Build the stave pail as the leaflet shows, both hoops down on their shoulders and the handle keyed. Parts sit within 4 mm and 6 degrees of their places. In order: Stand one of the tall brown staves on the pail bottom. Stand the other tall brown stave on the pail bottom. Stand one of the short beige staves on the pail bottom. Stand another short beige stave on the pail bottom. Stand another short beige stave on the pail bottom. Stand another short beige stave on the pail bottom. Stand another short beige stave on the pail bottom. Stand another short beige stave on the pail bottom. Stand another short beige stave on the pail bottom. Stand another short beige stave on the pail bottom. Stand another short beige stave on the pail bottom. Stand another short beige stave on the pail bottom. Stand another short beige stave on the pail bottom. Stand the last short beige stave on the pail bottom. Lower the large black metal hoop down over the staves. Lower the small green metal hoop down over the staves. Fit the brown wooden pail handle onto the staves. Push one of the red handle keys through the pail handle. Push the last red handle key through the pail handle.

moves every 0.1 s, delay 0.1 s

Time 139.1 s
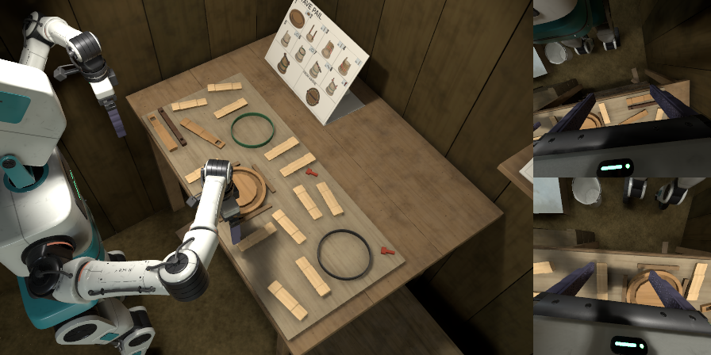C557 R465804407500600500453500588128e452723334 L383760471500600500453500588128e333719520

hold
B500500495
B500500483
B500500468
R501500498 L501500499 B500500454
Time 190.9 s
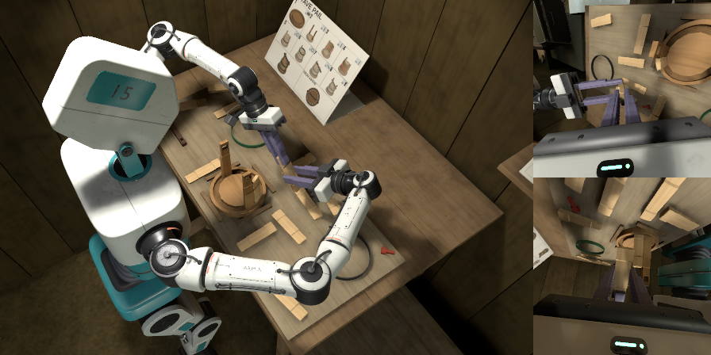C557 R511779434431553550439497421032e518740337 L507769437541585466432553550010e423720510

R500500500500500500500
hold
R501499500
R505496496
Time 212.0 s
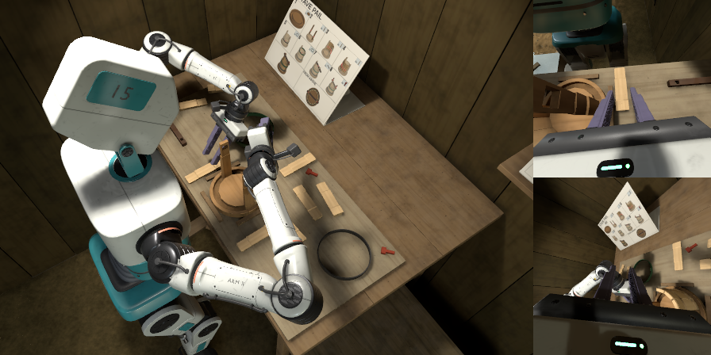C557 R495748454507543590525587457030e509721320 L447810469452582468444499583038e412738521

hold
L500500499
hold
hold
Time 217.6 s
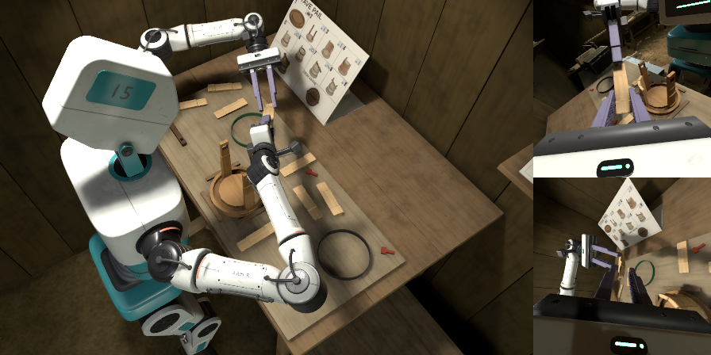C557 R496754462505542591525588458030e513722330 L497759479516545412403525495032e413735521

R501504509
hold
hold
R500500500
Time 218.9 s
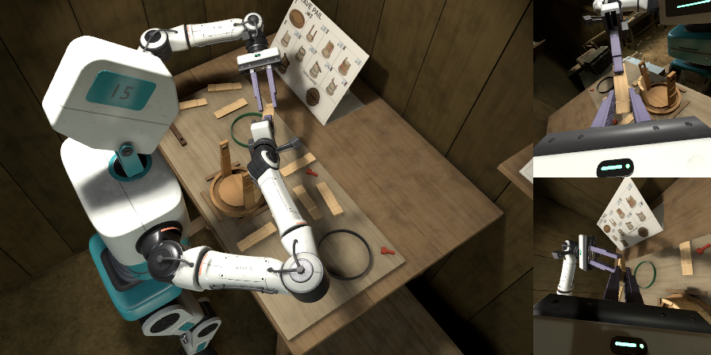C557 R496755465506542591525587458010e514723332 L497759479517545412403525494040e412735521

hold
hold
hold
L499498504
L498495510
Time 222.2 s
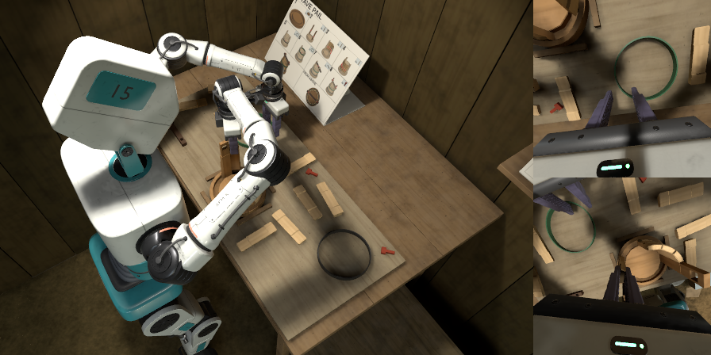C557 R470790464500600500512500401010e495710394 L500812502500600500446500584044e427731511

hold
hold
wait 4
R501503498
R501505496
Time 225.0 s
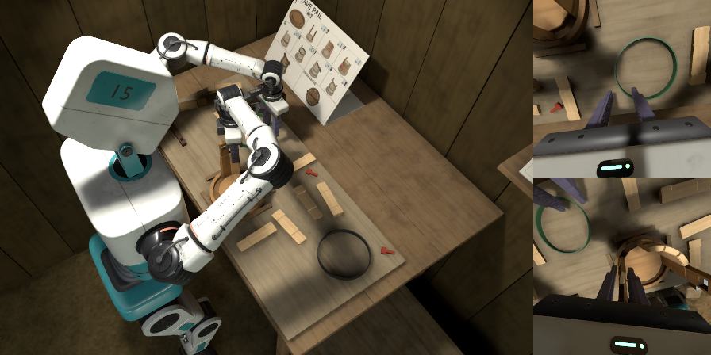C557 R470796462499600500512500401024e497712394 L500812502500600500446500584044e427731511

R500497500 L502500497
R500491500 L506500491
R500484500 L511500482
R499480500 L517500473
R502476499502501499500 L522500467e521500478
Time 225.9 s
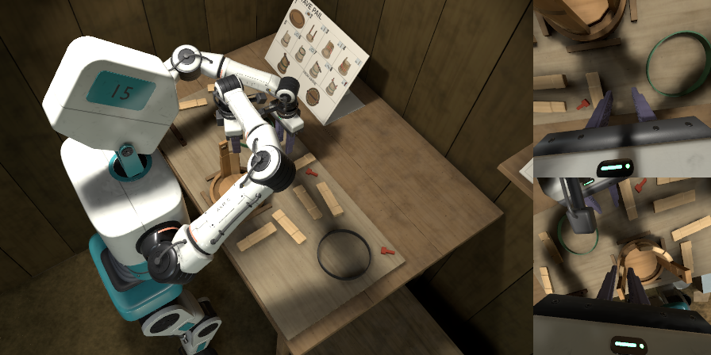C557 R474778461504599513510513401024e499702379 L513812481499600500446500584044e442732494

R526465489517503496500 L517500474
R525465489517504496500 L512500482
R525464489517504497500e506494448 L506501491
R525463489517503497500 L503501497
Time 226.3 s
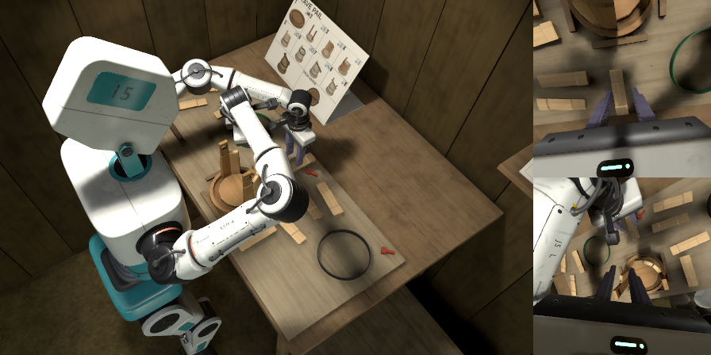C557 R485763455511591539506538408029e503698356 L519812471499600500446500584044e447734486

R526463488517503497500 L501500499
R526463488517503497500
R525463488517503497500
R521468490515502497500
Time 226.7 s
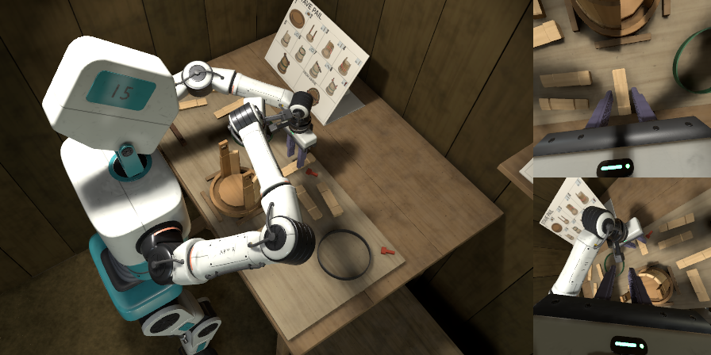C557 R497746450518577561504561421029e504702334 L520813471500600500446500584044e447734486

R516477493510502498500
R509488496506501499500
R503495499
R501499500
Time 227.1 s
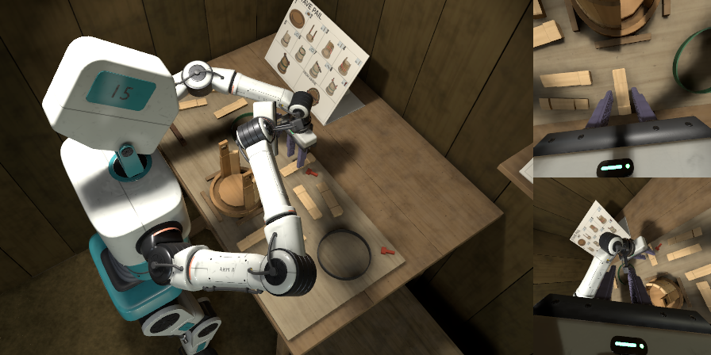C557 R503737447521567571505572431029e504705327 L520812471500600500446500584044e447734486

hold
hold
L501507500
L502514501
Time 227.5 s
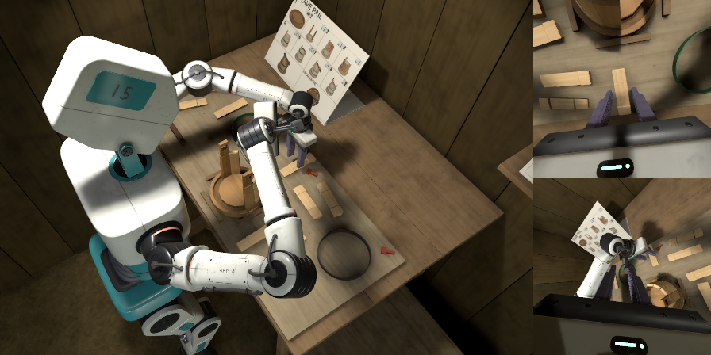C557 R503737447521567571505572430029e504705327 L520814471500600500446500584044e447735486

L502518501
L502518500
L501515500
L500510500
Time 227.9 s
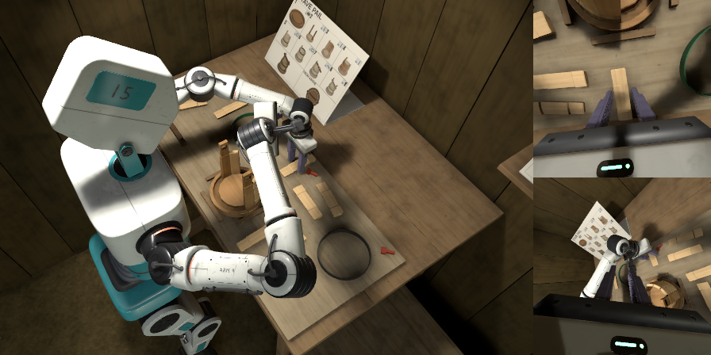C557 R503737447521567571505572430029e504705327 L520821471500600500446500584044e448740485

L500505500
L500502500
hold
L500500500500500500460
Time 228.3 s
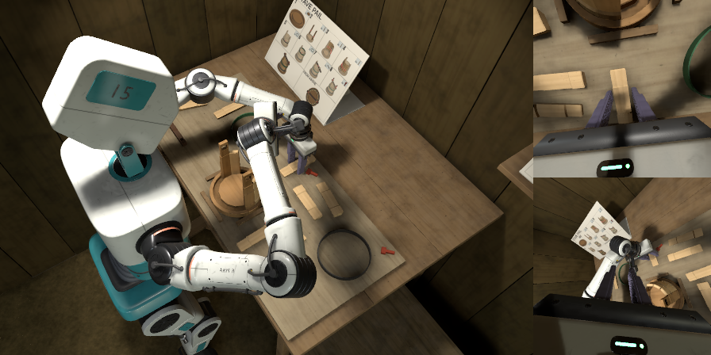C557 R503737447521567571505572430029e504705327 L520822471500600500446500584044e448740485

L500499500500500500460
L500499500500500500460
hold
L500500500
hold
L500500500500500500462
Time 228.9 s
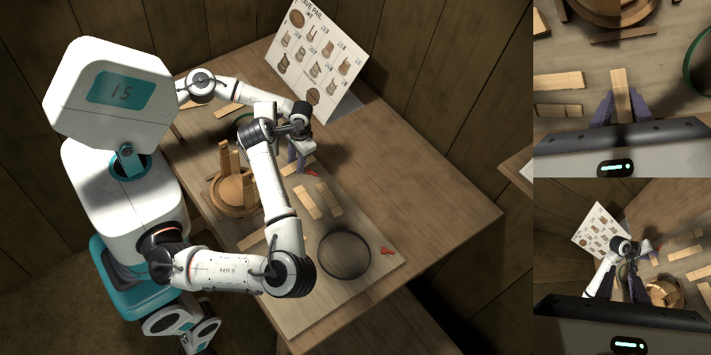C557 R503737447521567571505572430029e504705327 L520822471500600500446500584032e448740485

hold
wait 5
R496504495499502503500 L500495500
R490508490498504506500 L500490500
R483512482498506507500e494498490 L500484500
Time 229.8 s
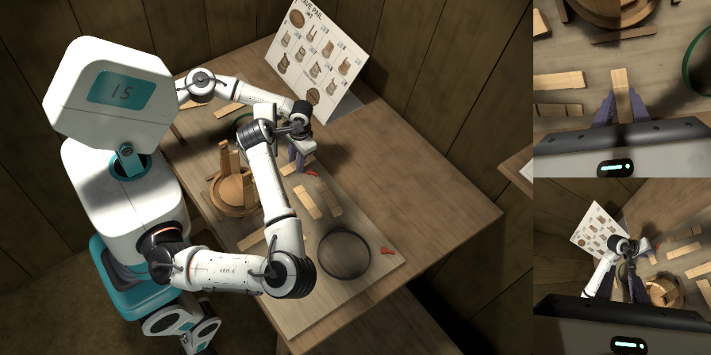C557 R501739445520569569499571429029e504705326 L520820471500600500446500584032e448739485

R479516476497508508500e493498486 L499481499499499500500
R477518473497508509500e494501485 L496479496496497501500
R476518475497507509500e495501486 L494477493493494503500
R480516479497506508500 L489477489490492505500
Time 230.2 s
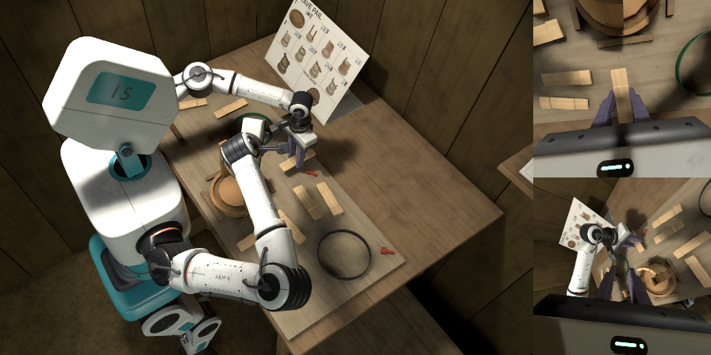C557 R490746434519574565482567428029e501705320 L519811469498600494442503581032e447735486

R485513483497505506500 L485476485488490506500
R490508490498503504500 L483476483488489506500
R495504495 L482475482488490507500
R498501498 L482475482488490507500
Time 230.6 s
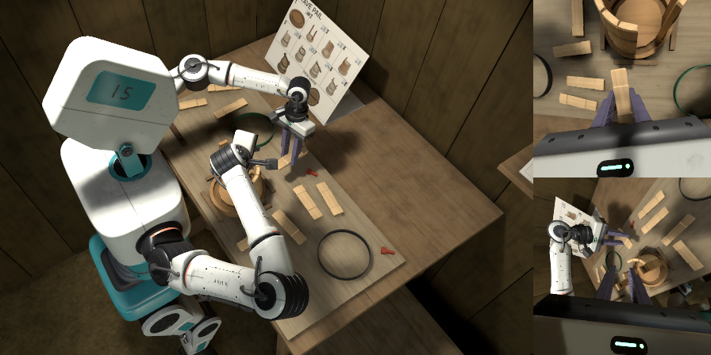C557 R486750429517577562474564428029e500706317 L512800462491597476429511570032e443732491

L483475483488490508500
R500500500 L483475484488490509500
R501500500500501500500 L483475483488490509500e492495509
L482475483488491509500
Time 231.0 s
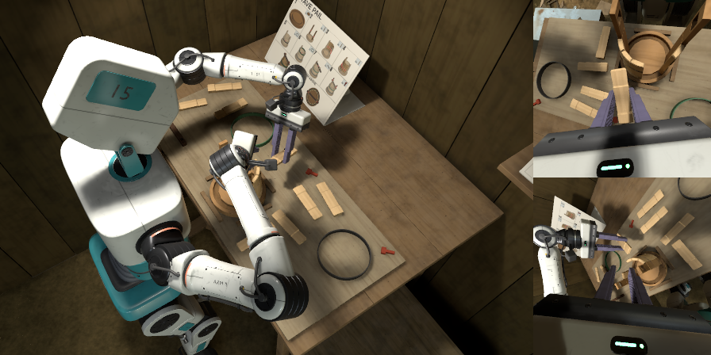C557 R486750429518577562474564428029e500706317 L504789455485589458418513555032e440730496

L482474483489491510500
L483474483489491511500
L484474484489492511500
L483474484489492511500
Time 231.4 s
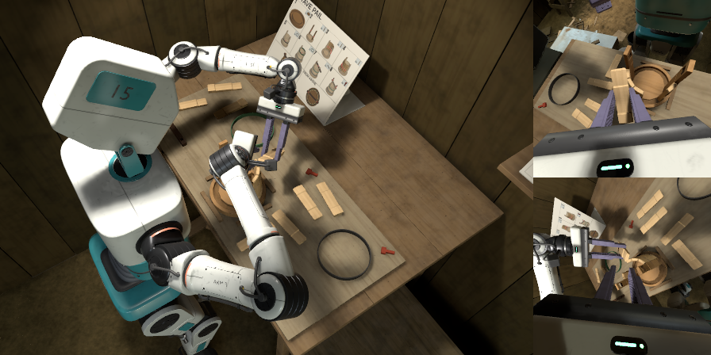C557 R486750429518577562474564428029e500705317 L496778447479578441409507542032e437729500

L483475484489492511500
L486478486491494509500
L490483490493496508500
L494489494495497505500
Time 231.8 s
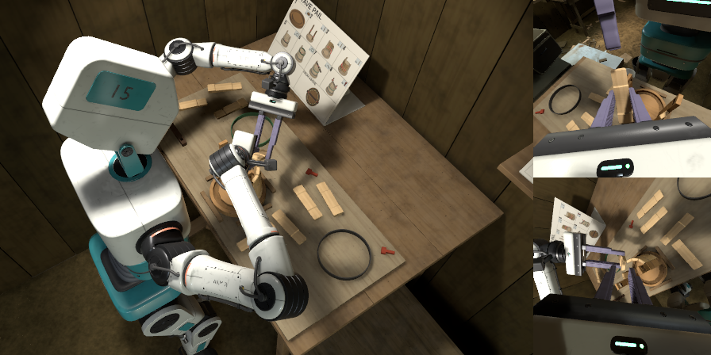C557 R486750429518577562474564428029e500705317 L490768442475566429405498532032e433730504

L497495497497499503500
L498499499499500501500
L500500499
hold
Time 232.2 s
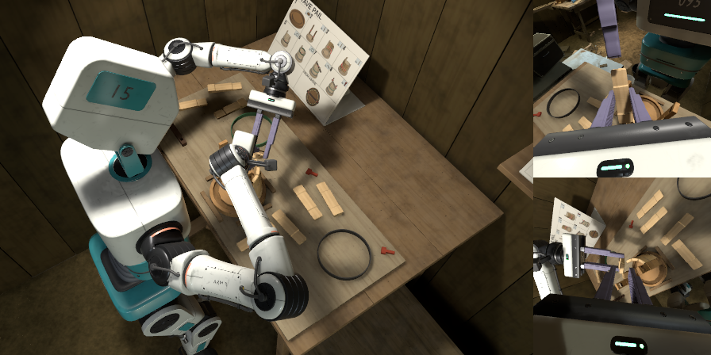C557 R486750429518577562474564428029e500705317 L489767441474564427405497531032e433730505

L500500500
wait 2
R501507505
R502514511
R503518516499499500500
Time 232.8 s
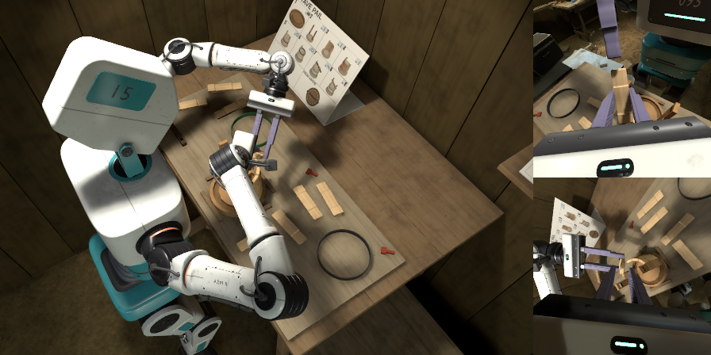C557 R486752430518577562474564428029e501705320 L489767441474564428405497531032e433730504

R504519517
R503516513
R502510508
R501505504
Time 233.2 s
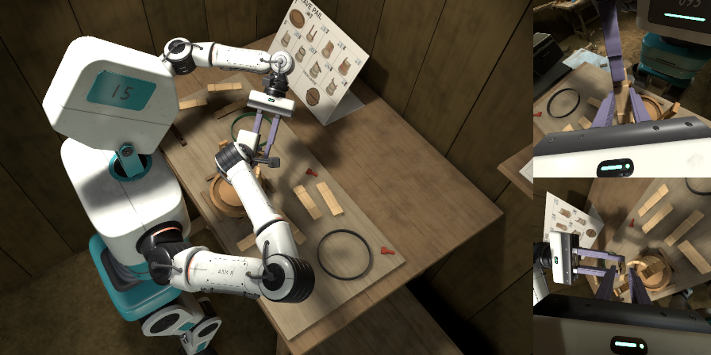C557 R488760436517577561474563427029e504705326 L489767441474564428405497531032e433730504

hold
hold
R500500500500500500470
hold
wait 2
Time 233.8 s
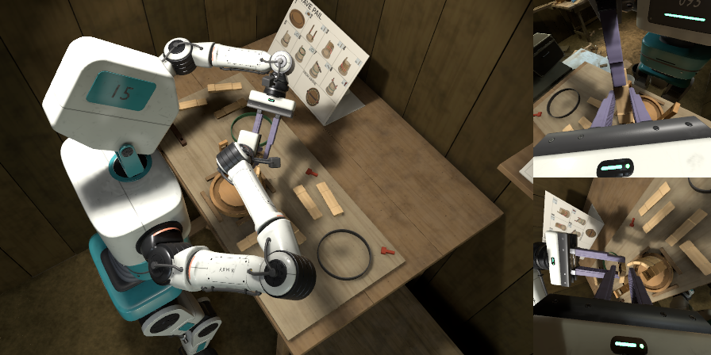C557 R488761437517577561474563427029e504705326 L489767441474564427405497531032e433730504

hold
hold
L500500500500500500516
hold
hold
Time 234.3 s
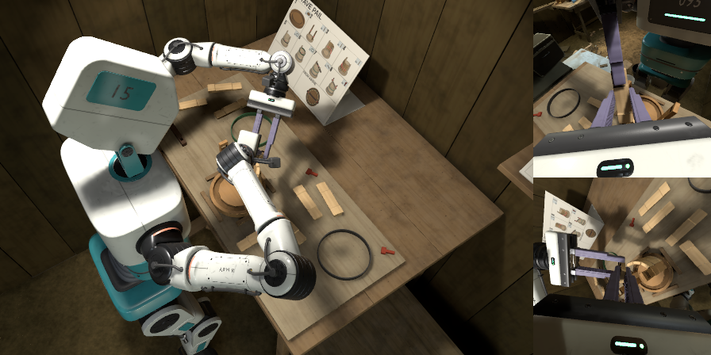C557 R488761437517577561474563427010e504705326 L489767441474564427405497531032e433730505

hold
L500499501
L502495505
L503491511501500499500
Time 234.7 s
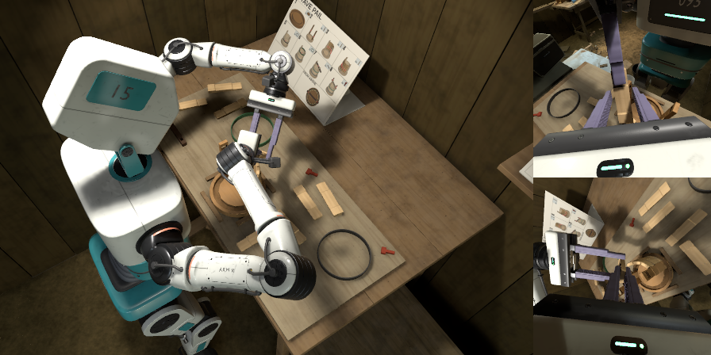C557 R488761437517577561474563427010e504705326 L489766441474564427405497531048e433730504

L502493520503501496500e498489500
R500500501 L500498529506503493500
R499499507496500501500 L495508535509504490500
R497498515491500503500e498483530 L490519538510504487503
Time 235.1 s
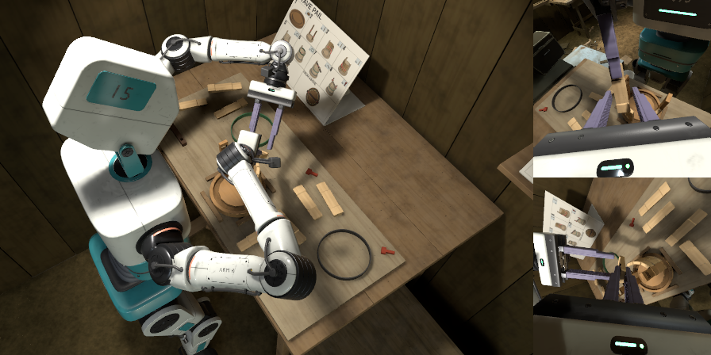C557 R488761438517578560474563427010e504704329 L490764451477570432406502534048e430726507

R494501527486500504500 L487524540511505487500
R493504536484500504500 L486524541511506488500
R493510538484500504500 L487523540512506488500
R493516537485500504500 L487523540512506488494
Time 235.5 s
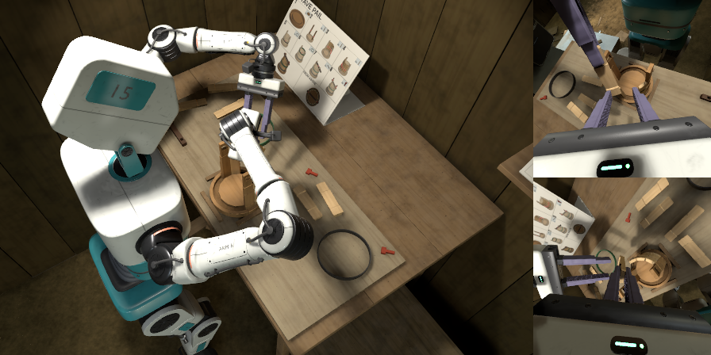C557 R485761450511590542471543415010e503697355 L484775469488583446411514542051e417726517

R493521535485500503500 L487523540512506489500e470499515
R494525533485500503500 L487523540513506490500
R494528531485501504500 L487522540513507490505
R495530527486501504500 L488522540513507490500
